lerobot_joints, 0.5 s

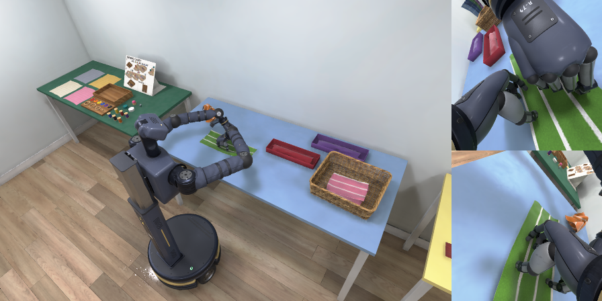R joints 87 24 -96 82 111 -53 -49, 545 13 17, 8 0 -100, -11 99 -1, 33, tips 15 14 124, 15 80 125, 7 44 75, -10 40 66, -22 39 59. L joints 81 16 -84 54 109 -64 -53, 643 24 16, 0 1 -100, -11 99 1, 33, tips 15 -13 125, 15 -80 125, 6 -43 74, -10 -40 66, -21 -39 60. Torso joints 576. Base. Camera -381 -1072 1336, 48 55 -69, 68 -72 -10
{"right_j1.pos": 86.5, "right_j2.pos": 24.0, "right_j3.pos": -95.8, "right_j4.pos": 82.2, "right_j5.pos": 111.4, "right_j6.pos": -52.6, "right_j7.pos": -48.9, "right_grip.pos": 35, "right_thumb_x.pos": 14.9, "right_thumb_y.pos": 13.7, "right_thumb_z.pos": 124.4, "right_index_x.pos": 14.7, "right_index_y.pos": 80.1, "right_index_z.pos": 125.5, "right_middle_x.pos": 6.6, "right_middle_y.pos": 44.0, "right_middle_z.pos": 74.5, "right_ring_x.pos": -10.0, "right_ring_y.pos": 39.8, "right_ring_z.pos": 66.0, "right_little_x.pos": -21.6, "right_little_y.pos": 38.7, "right_little_z.pos": 59.3, "left_j1.pos": 80.8, "left_j2.pos": 16.4, "left_j3.pos": -83.7, "left_j4.pos": 54.1, "left_j5.pos": 109.1, "left_j6.pos": -63.8, "left_j7.pos": -53.3, "left_grip.pos": 35, "left_thumb_x.pos": 14.9, "left_thumb_y.pos": -13.4, "left_thumb_z.pos": 124.6, "left_index_x.pos": 15.3, "left_index_y.pos": -79.9, "left_index_z.pos": 125.3, "left_middle_x.pos": 6.2, "left_middle_y.pos": -43.4, "left_middle_z.pos": 74.1, "left_ring_x.pos": -9.6, "left_ring_y.pos": -40.3, "left_ring_z.pos": 66.1, "left_little_x.pos": -21.5, "left_little_y.pos": -38.7, "left_little_z.pos": 59.5, "t1.pos": 576.2, "forward.pos": 0.0, "left.pos": 0.0, "turn_left.pos": 0.0}

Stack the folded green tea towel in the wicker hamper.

{"right_j1.pos": 86.0, "right_j2.pos": 23.7, "right_j3.pos": -95.8, "right_j4.pos": 81.5, "right_j5.pos": 111.4, "right_j6.pos": -52.6, "right_j7.pos": -49.5, "right_grip.pos": 35, "right_thumb_x.pos": 15.0, "right_thumb_y.pos": 13.5, "right_thumb_z.pos": 124.4, "right_index_x.pos": 14.8, "right_index_y.pos": 80.3, "right_index_z.pos": 125.5, "right_middle_x.pos": 6.6, "right_middle_y.pos": 44.0, "right_middle_z.pos": 74.6, "right_ring_x.pos": -10.0, "right_ring_y.pos": 39.8, "right_ring_z.pos": 66.0, "right_little_x.pos": -21.3, "right_little_y.pos": 38.6, "right_little_z.pos": 59.3, "left_j1.pos": 80.0, "left_j2.pos": 16.0, "left_j3.pos": -83.5, "left_j4.pos": 53.1, "left_j5.pos": 108.9, "left_j6.pos": -63.5, "left_j7.pos": -54.2, "left_grip.pos": 35, "left_thumb_x.pos": 15.1, "left_thumb_y.pos": -13.7, "left_thumb_z.pos": 124.6, "left_index_x.pos": 15.0, "left_index_y.pos": -81.5, "left_index_z.pos": 125.9, "left_middle_x.pos": 6.2, "left_middle_y.pos": -43.4, "left_middle_z.pos": 74.2, "left_ring_x.pos": -9.6, "left_ring_y.pos": -40.4, "left_ring_z.pos": 65.5, "left_little_x.pos": -21.3, "left_little_y.pos": -38.8, "left_little_z.pos": 59.6, "t1.pos": 575.8, "forward.pos": 0.1, "left.pos": 0.0, "turn_left.pos": 0.0}
